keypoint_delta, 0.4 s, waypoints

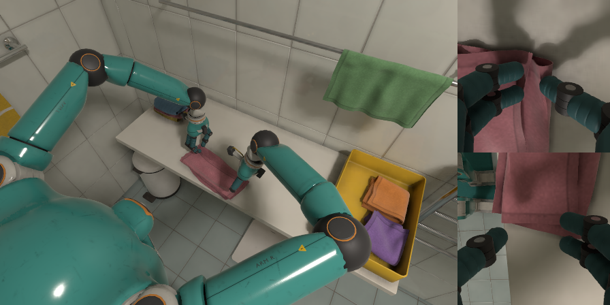R 15 739 444, -28 96 10, 54 7 84, 44, tips 0 -31 146, 12 30 147, -12 30 147. L -128 782 633, -3 100 -3, 71 4 71, 13, tips 0 14 142, 12 -16 144, -12 -16 144. Base. Camera 1667, -2 79 61, 100 2 0

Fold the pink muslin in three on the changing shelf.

R500500500503500503498500496t500499500m500500500 L500484501512501510487499485t500510504i500493502m500493502 B500500500
